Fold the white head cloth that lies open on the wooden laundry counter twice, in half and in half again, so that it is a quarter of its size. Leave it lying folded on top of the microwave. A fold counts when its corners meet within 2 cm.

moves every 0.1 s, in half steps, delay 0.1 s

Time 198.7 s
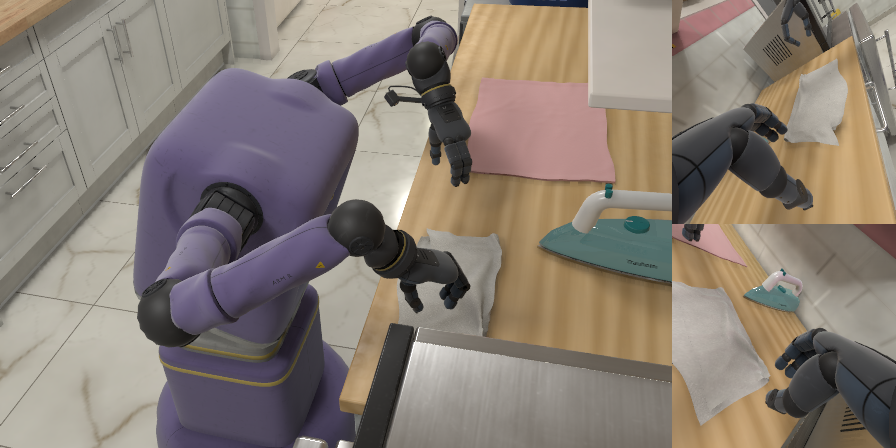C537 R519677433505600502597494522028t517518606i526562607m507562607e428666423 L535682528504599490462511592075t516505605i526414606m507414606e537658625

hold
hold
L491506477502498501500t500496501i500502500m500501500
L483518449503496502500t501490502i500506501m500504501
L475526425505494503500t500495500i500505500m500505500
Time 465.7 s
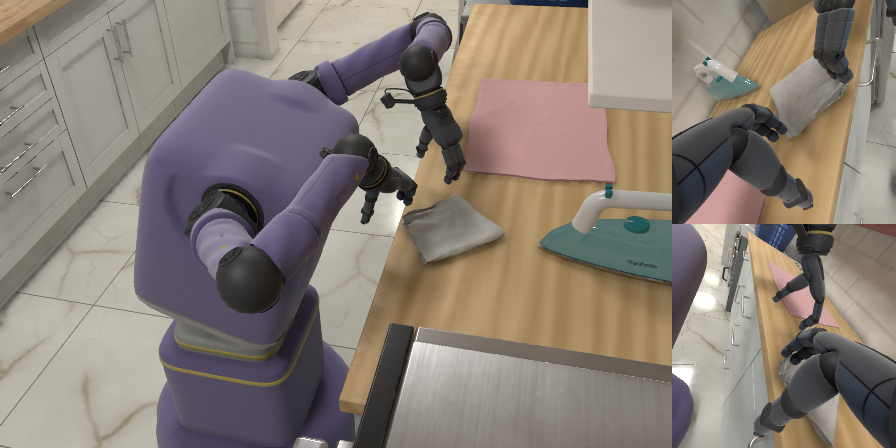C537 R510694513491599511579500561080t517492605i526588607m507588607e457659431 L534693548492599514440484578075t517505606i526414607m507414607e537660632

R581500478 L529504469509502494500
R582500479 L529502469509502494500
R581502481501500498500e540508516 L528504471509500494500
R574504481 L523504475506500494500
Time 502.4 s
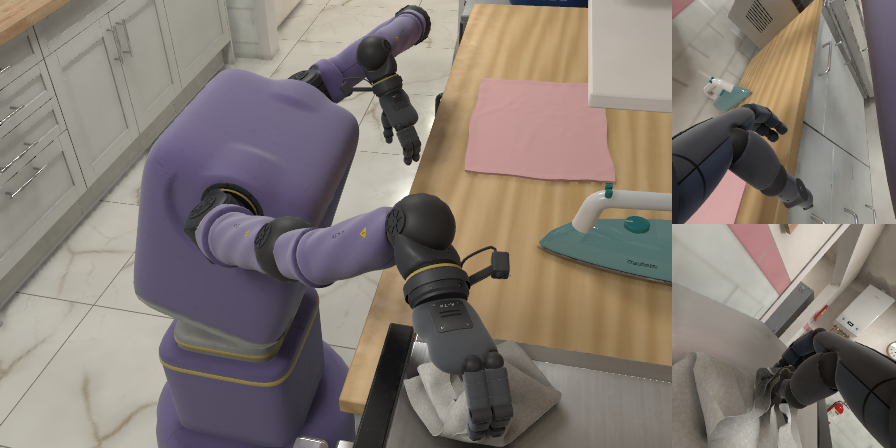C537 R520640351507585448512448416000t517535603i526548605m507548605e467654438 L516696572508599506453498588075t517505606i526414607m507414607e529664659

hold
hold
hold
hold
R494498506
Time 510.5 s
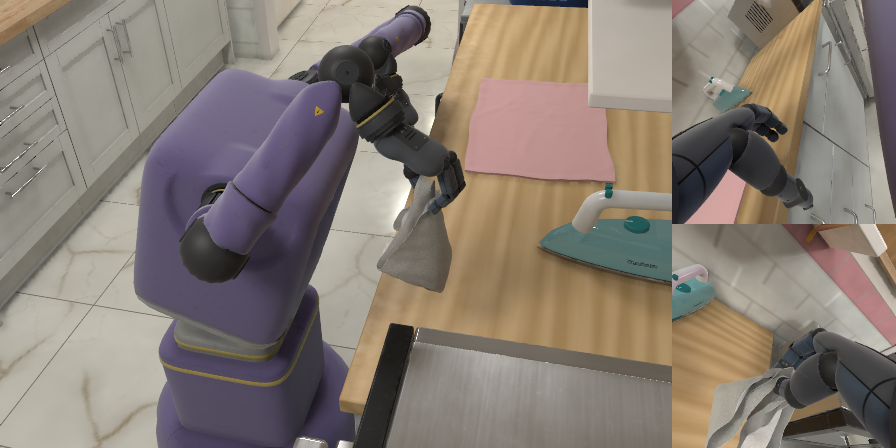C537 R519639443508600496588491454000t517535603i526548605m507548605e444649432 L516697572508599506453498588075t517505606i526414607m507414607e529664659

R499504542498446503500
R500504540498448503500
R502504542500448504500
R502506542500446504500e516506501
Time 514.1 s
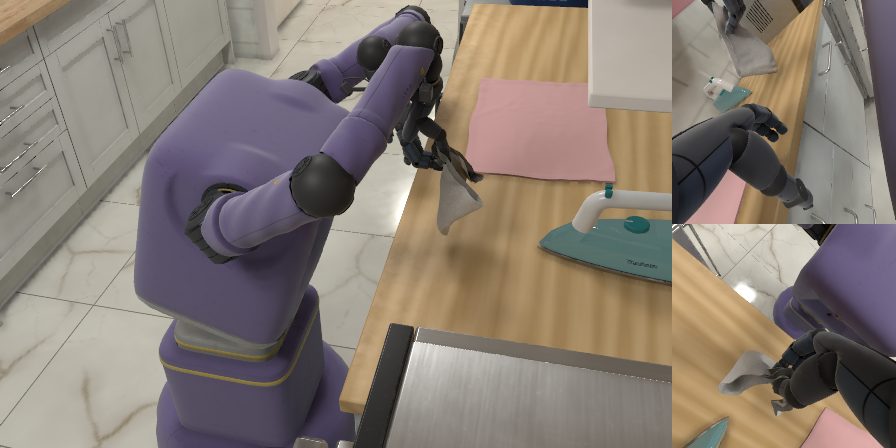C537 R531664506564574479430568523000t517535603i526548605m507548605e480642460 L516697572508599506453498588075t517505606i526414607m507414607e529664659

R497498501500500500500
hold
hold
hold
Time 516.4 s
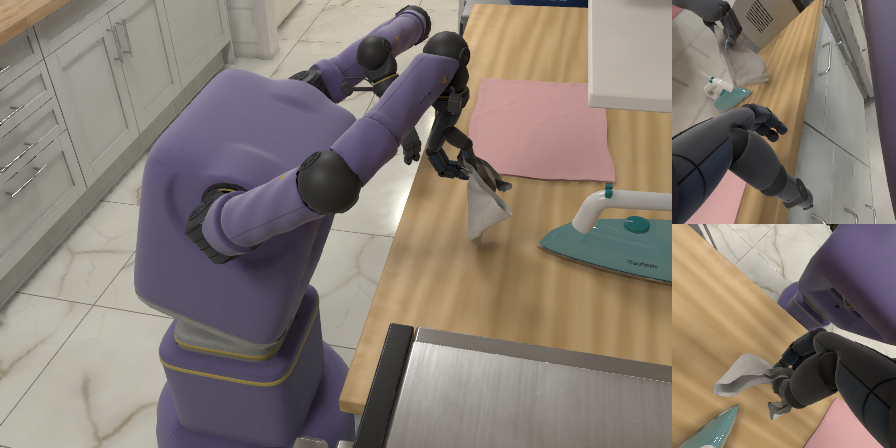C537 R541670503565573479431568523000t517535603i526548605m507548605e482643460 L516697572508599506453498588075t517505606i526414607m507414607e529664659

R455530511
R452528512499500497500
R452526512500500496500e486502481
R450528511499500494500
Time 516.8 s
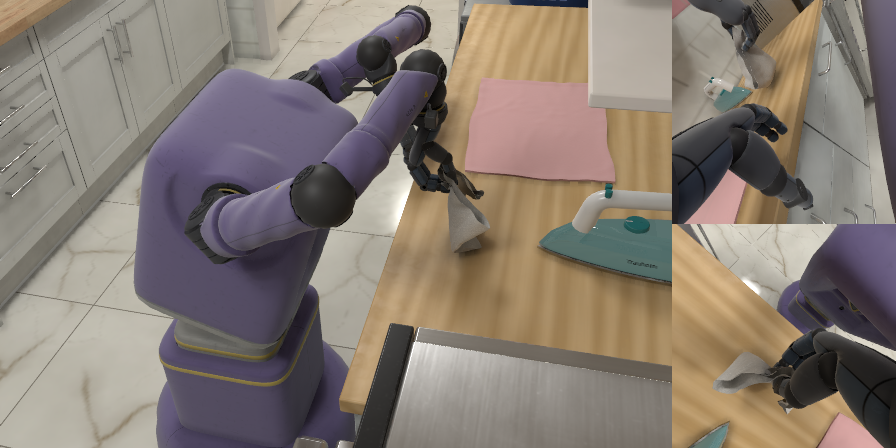C537 R533676505566572478432570522000t517535603i526548605m507548605e480645456 L516696572508599506453498588075t517505606i526414607m507414607e529664659

R452528512498500496500
R455532511498500496500
R458534511499500494500
R458536511498500492500
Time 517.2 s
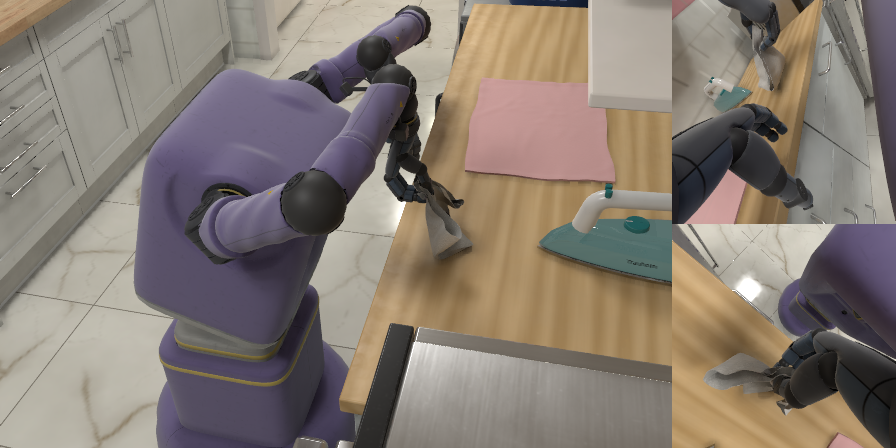C537 R522684508570568477435573521000t517535603i526548605m507548605e477645452 L516696572508599506453498588075t517505606i526414607m507414607e529664659

R460538510498500492500
R460540510498500492500
R463540510498500492500
R469536508497500493500
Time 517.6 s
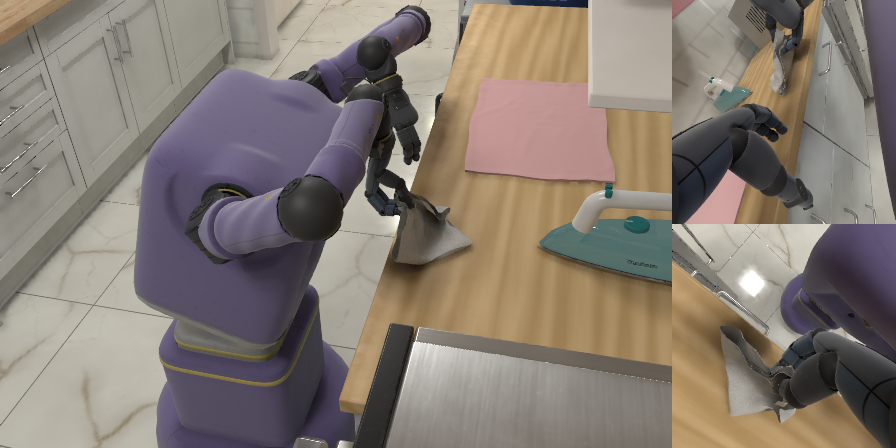C537 R513693510574563476440578519000t517535603i526548605m507548605e476646451 L516696572508599506453498588075t517505606i526414607m507414607e529664659

R471534508497500493500
R477534507499500494500
R481532504500500496500
R486528503499500497500
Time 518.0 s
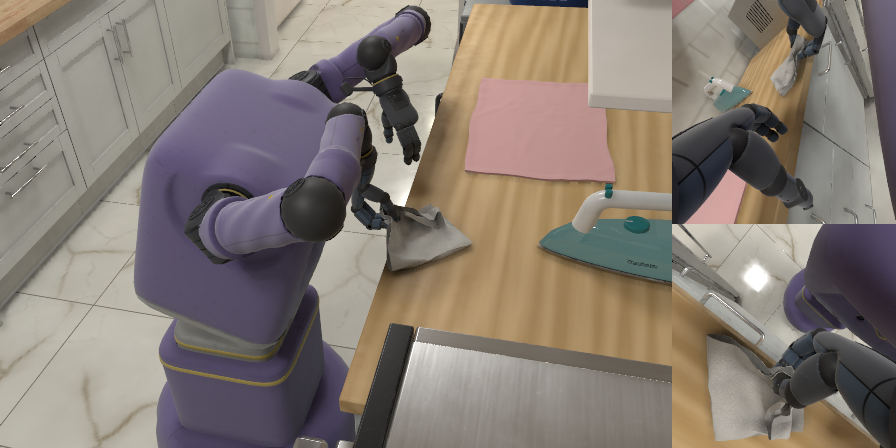C537 R508700512577559475444581518000t517535603i526548605m507548605e477647451 L516696572508599506453498588075t517505606i526414607m507414607e529664659

R492522502
R494512501
hold
hold
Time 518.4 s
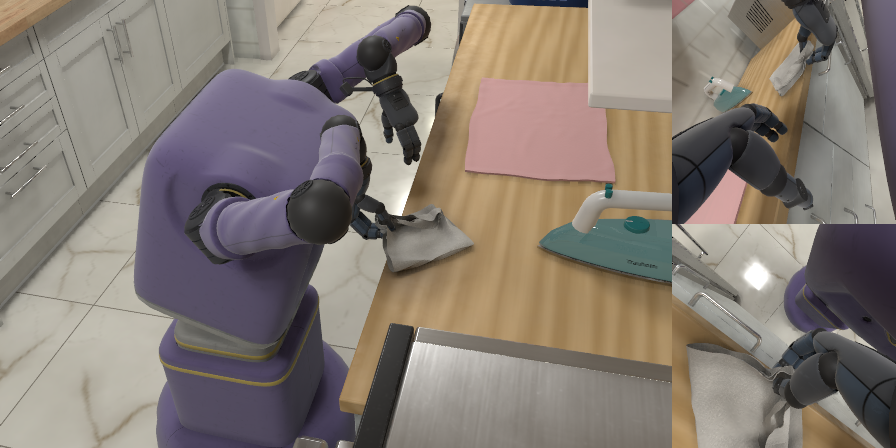C537 R507705512577558475444581518000t517535603i526548605m507548605e479648452 L516697572508599506453498588075t517505606i526414607m507414607e529664659

hold
hold
hold
R500496500
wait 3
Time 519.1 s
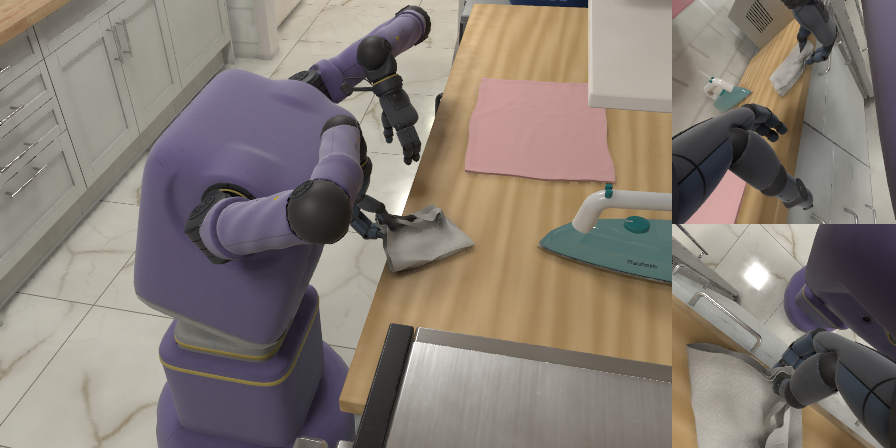C537 R507705512577558475444581518000t517535603i526548605m507548605e479648452 L516697572508599506453498588075t517505606i526414607m507414607e529664659

L503486476502500504500
L512470448505500510500
L518460431510502514500
L521454426511502516500
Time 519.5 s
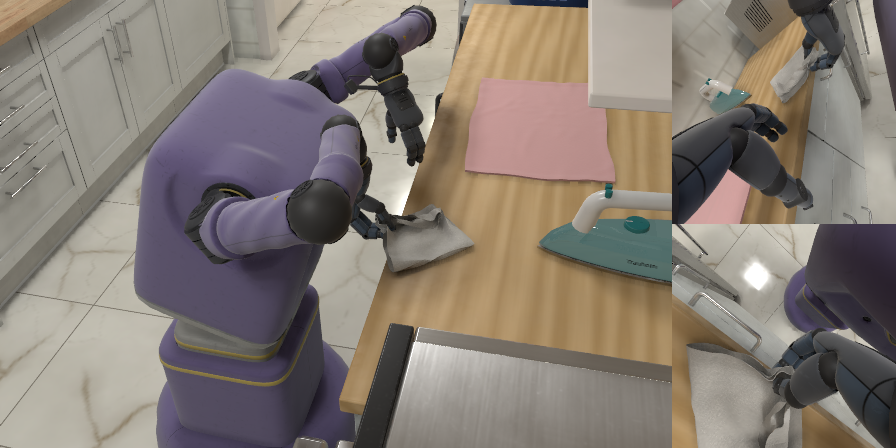C537 R507705512577558475444581518000t517535603i526548605m507548605e479648452 L518693565503600509453493588075t517505606i526414607m507414607e531662653

L522454424511500516500
L521460423512500515500e510474409
L517478421512500515500e506480409
L514494419510498514500
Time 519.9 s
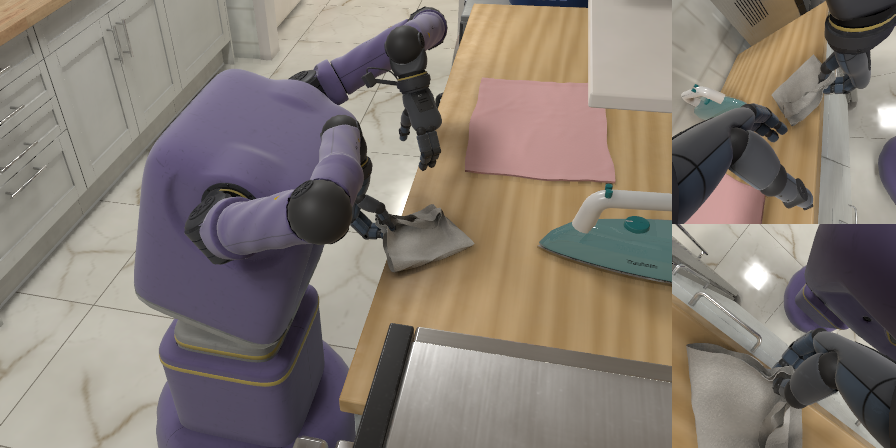C537 R507705512577558475444581518000t517535603i526548605m507548605e479648452 L523683546489597520456478587075t517505606i526414607m507414607e535655628

L512502418512498515500
L509504418513498513500
L509504418513498513500
L509506423511498512500
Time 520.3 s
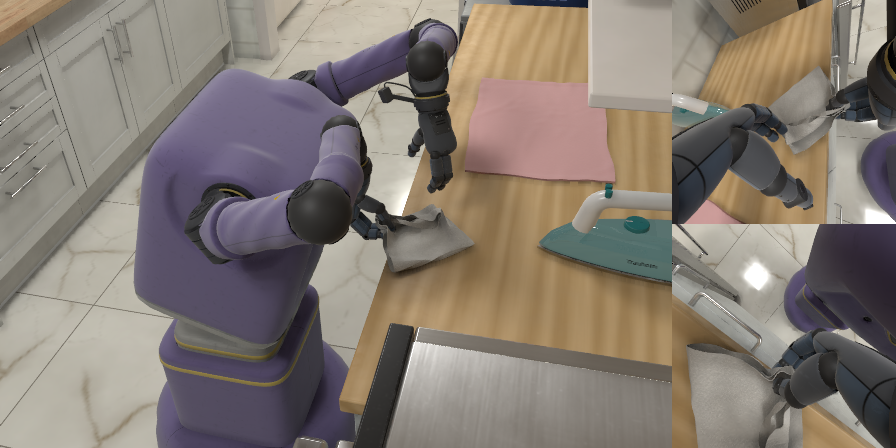C537 R507705512577558475444581518000t517535603i526548605m507548605e479648452 L525684528478593529458464583075t517505606i526414607m507414607e534655606

L508514439510498511500
R499498502 L506524457507498507500
L504534479
L500538493e507518497
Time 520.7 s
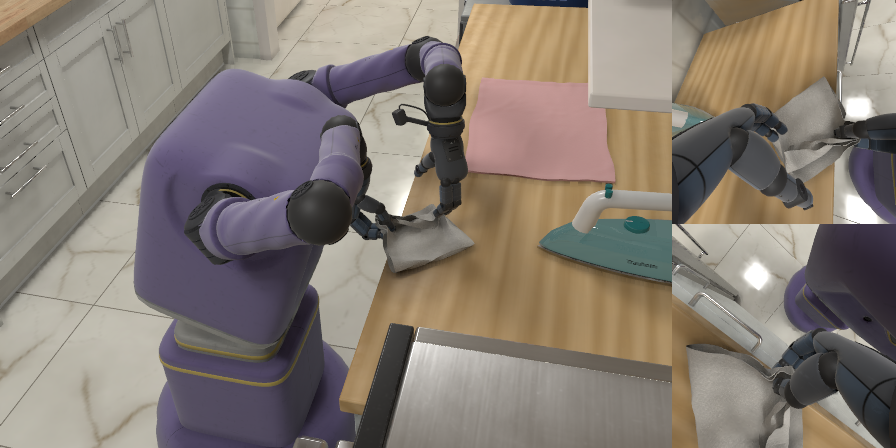C537 R507705512577558475444581518000t517535603i526548605m507548605e479648452 L527690517472590534459457580075t517505606i526414607m507414607e532658594

L499538502e508514505
L496534507
L492522516
L488508523
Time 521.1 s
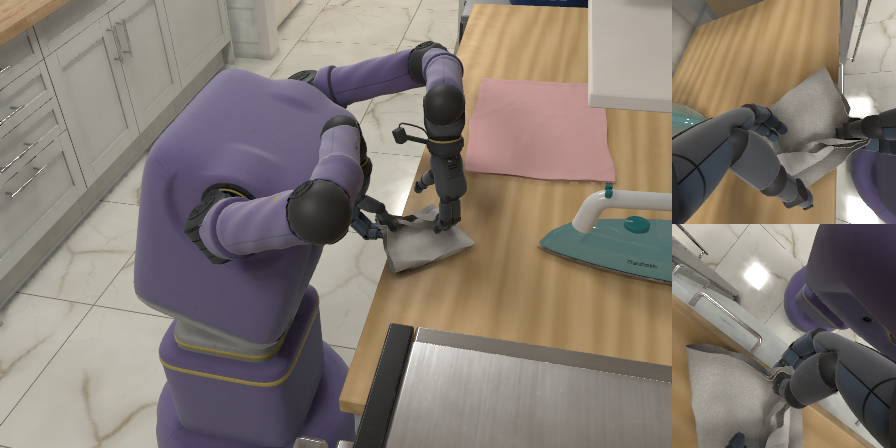C537 R507705512577558475445581518000t517535603i526548605m507548605e479648452 L526697518472590534459457580075t517505606i526414607m507414607e533660595

L487498525
L486496526499500502500
L486496526
L486498526
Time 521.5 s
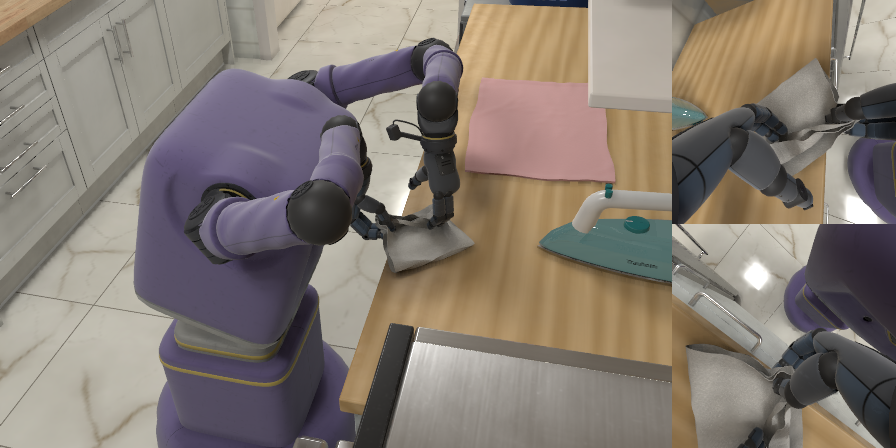C537 R507705512577558475444581518000t517535603i526548605m507548605e479648452 L524697523472590534459457581075t517505606i526414607m507414607e535661600

L487496525
L487496525
L486496526
L486498526
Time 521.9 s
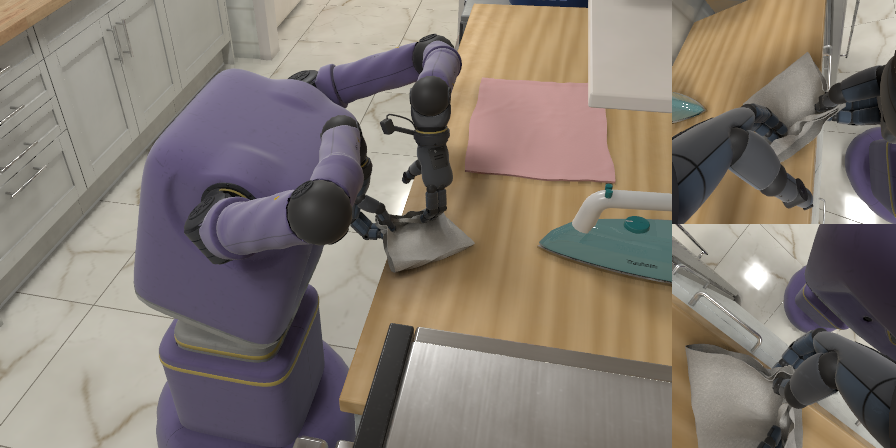C537 R507705512577558475444581518000t517535603i526548605m507548605e479648452 L521697529472590534459457581075t517505606i526414607m507414607e536661606

L487498525
L488496523
L491496513
hold
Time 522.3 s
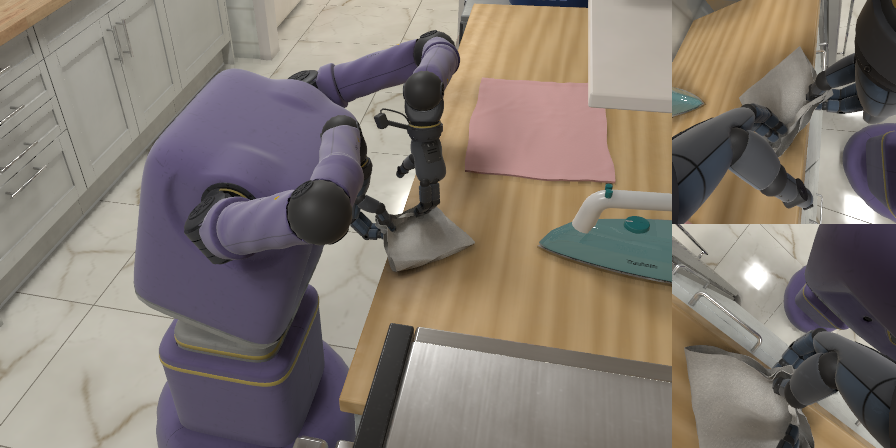C537 R507705512577558475444581518000t517535603i526548605m507548605e479648452 L519697533472590534459457581075t517505606i526414607m507414607e537660610

hold
L495500511
L493500519
L492500521
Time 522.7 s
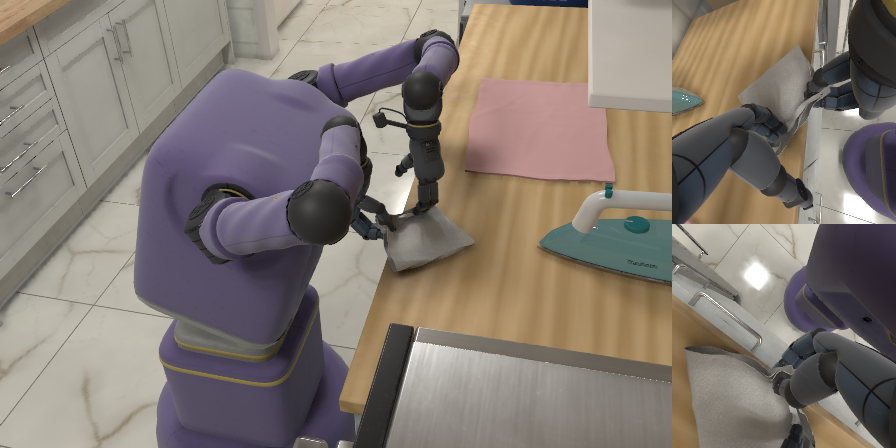C537 R507705512577558475444581518000t517535603i526548605m507548605e479648452 L518698535472590534459457581075t517505606i526414607m507414607e537661611

L492500521
L492500521
L492496521e500496522
L494490517
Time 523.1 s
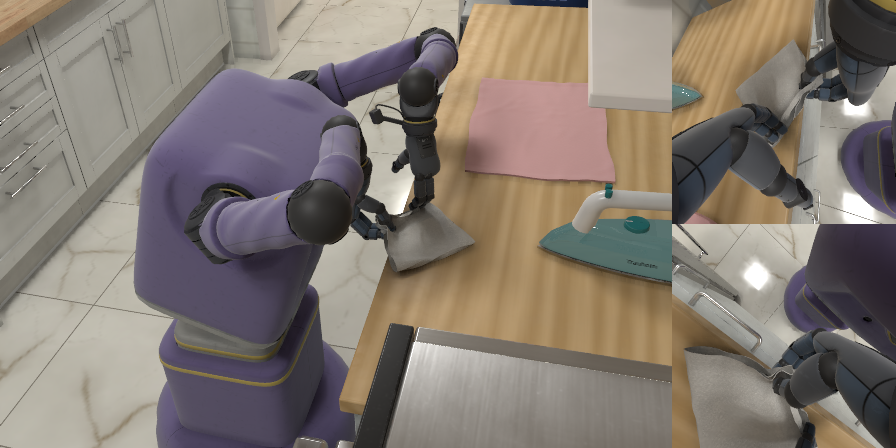C537 R507705512577558475444581518000t517535603i526548605m507548605e479648452 L517698540472590534459457581075t517505606i526415607m507415607e538660616

L496480514
L503466514
L512458515
L518462516
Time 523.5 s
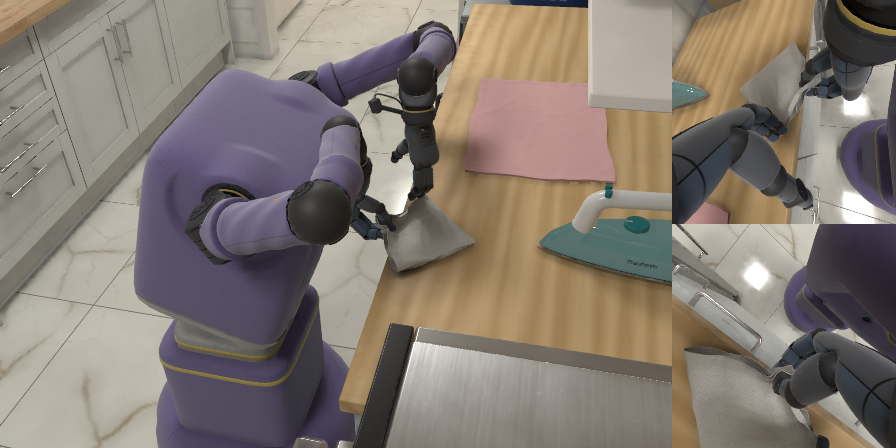C537 R507705512577558475444581518000t517535603i526548605m507548605e479648452 L517693542472590534459457581075t517505606i526415607m507415607e537659618

L517472514
L512484508
hold
hold
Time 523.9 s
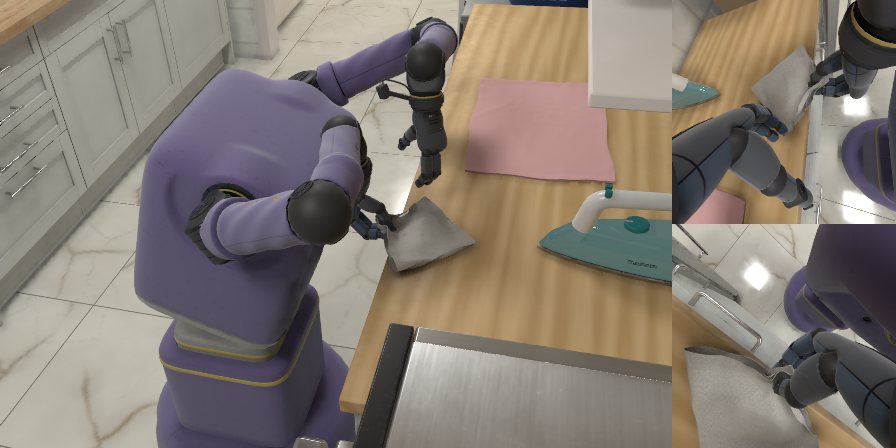C537 R507705512577558475444581518000t517535603i526548605m507548605e479648452 L521688544472590534459457581075t517505606i526415607m507415607e536657620

hold
R493502503498500496500t501507498i500495498m500499500
R490506505497500493500t500499500i500501500m500503501
R491504506498500492500t500486502i500513502m500513502
R494500506499500494500t500489502i500509501m500509501
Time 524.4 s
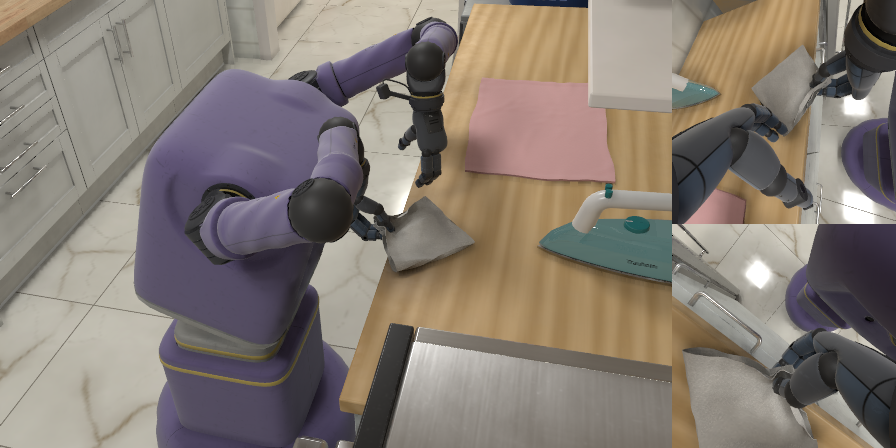C537 R506706512579556474447583517000t517534604i526549605m507549605e480647453 L521688544472590534459457581075t517505606i526415607m507415607e536657620

R493496503501500503500t500478502i500518501m500516501
R492494502502500511500t500493501i500504500m500504500
R491490504506500520500t500485500i500513500m500513500
R487488506509500530500t500498500i500502500m500502500
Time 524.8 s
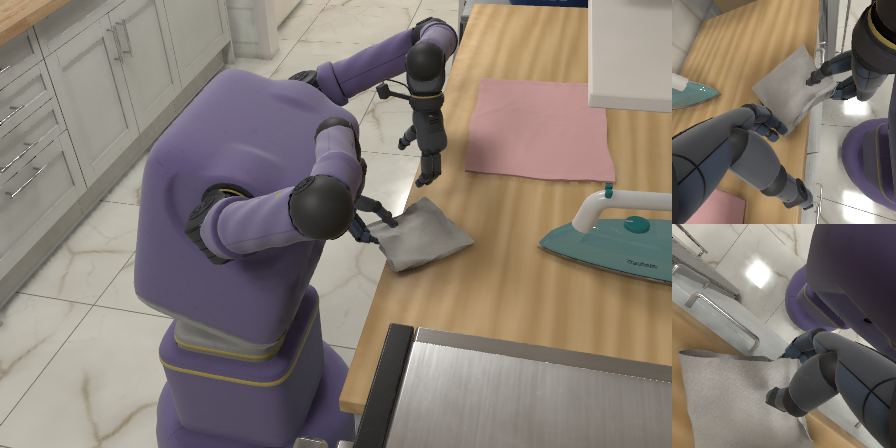C537 R505706513577559475444581518031t517517606i526563607m507563607e480648453 L521688544472590534459457581075t517505606i526415607m507415607e536657620

R485484505510500533500t500487500i500513500m500513500e500516486
R485480505512498534500t500497500i500502500m500502500e500516488
R485474505512500534500t500486500i500513500m500513500e502516489
R488466504510500533500t500484499i500516500m500516500e503510495
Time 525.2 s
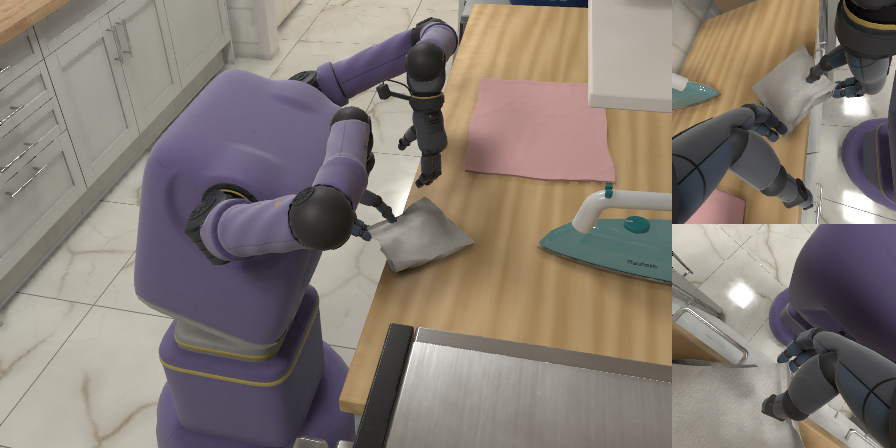C537 R502703514562576480428565523049t517508606i526572607m507572607e480650450 L521688544472590534459457581075t517505606i526415607m507415607e536657620

R493450503508500531500
R497436501508500531500
R503426499508500529500
R507426500507500523500e504490512
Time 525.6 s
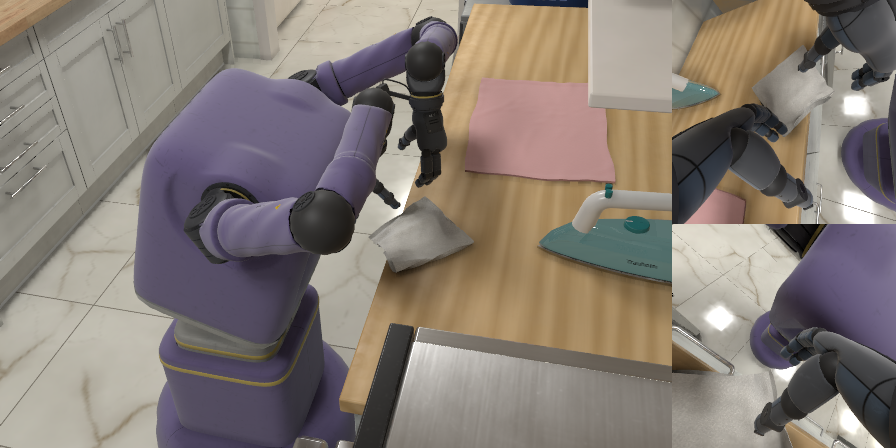C537 R500694514542590486414544528079t517493605i526587607m507587607e480651450 L521688544472590534459457581075t517505606i526415607m507415607e536657620

R504452500504500512500
hold
R497498501500500500500
hold
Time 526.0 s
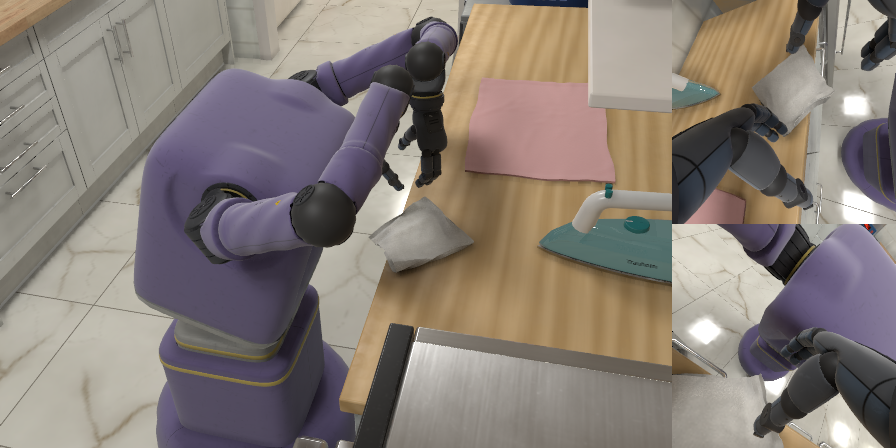C537 R501684514531594490410533529080t517492605i526588607m507588607e480649452 L521688544472590534459457581075t517505606i526415607m507415607e536657620

hold
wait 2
R498498503
hold
hold
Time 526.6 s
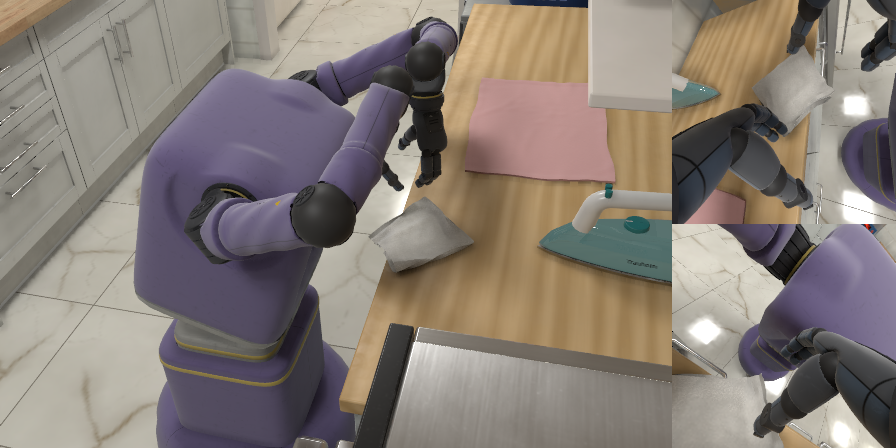C537 R501684514531594490410533529080t517492605i526588607m507588607e480649452 L521688544472590534459457581075t517505606i526415607m507415607e536657620

hold
R497494501 L496494502
R496486500e518520502 L496486502e502506497
R494474501e526526504 L496474502e501504491
R496466502e521516508 L494464501e495494492
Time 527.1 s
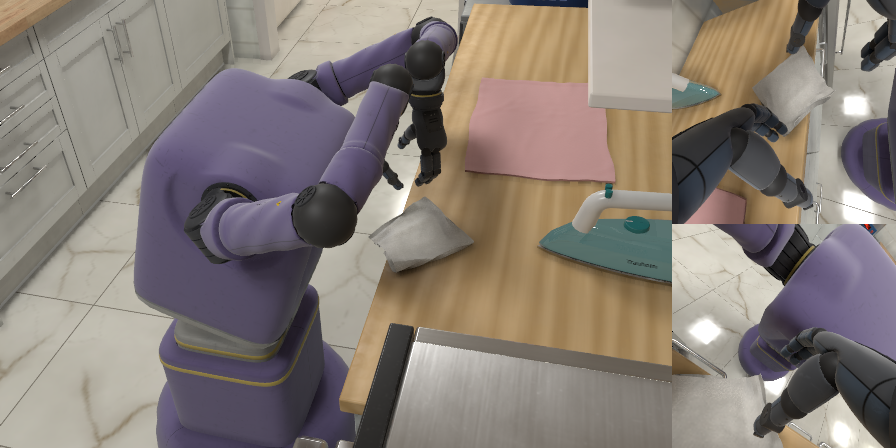C537 R501682514531594490410533529080t517492605i526588607m507588607e483652452 L520686544472590534459457581075t517505606i526415607m507415607e536657619

R496456502e514504511 L494456501499500497500e490482494
R494448501498500499500e509494515 L496448502e487474494
R497442501e507488519 L497442501e487470491
R499448502e504486517 L497448501e488472492
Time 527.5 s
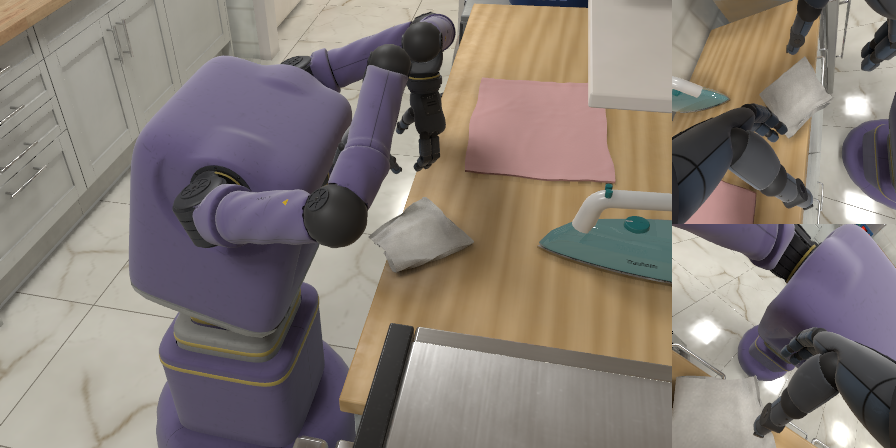C537 R500673515532594490410533529080t517492605i526588607m507588607e484651455 L520678545473590533459458581075t517505606i526415607m507415607e534653619

R499460502e500486512 L499462502e490478494
R497460501e496482510 L499460502e489476495
R497454501e494474510 L497454501e486470496
R497454501e490466508 L497454501e486468496
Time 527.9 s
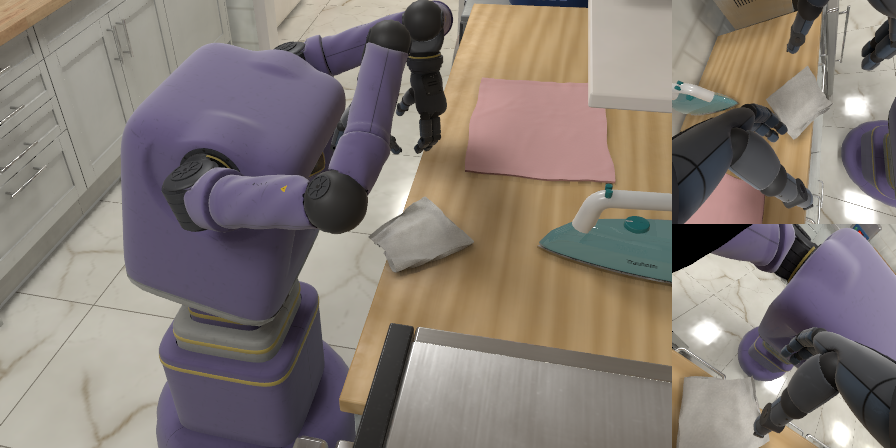C537 R500663515532594489410533529080t517492605i526588607m507588607e484647458 L520668545473590533459458581075t517505606i526415607m507415607e532646618

R499458502e487464506 L499460502e488472497
R499460502e485460505 L499460502e488472497
R499458502e483456504 L497456501e486468496
R497452501e483454504 L497454501e484466495
